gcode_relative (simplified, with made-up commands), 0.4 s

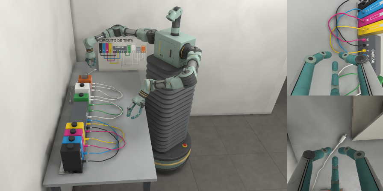R 390 -655 71, -7 -8 -100, -37 93 -5, 21, tips 0 -20 147, 16 9 146, -16 9 146. L 602 192 115, 64 0 -77, 77 0 64, 24, tips 0 20 147, 17 -10 147, -17 -10 146. Base. Camera 1441 1225 1181, -56 -61 -56, -76 65 4

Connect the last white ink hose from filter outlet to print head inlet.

T1 G91 G1 X-20.4 Y0.8 Z-2.4 A-0.2 B3.5 C-7.6 S27.8
T2 G91 G1 X0.0 Y0.0 Z0.0 A0.0 B0.0 C0.0 S23.5
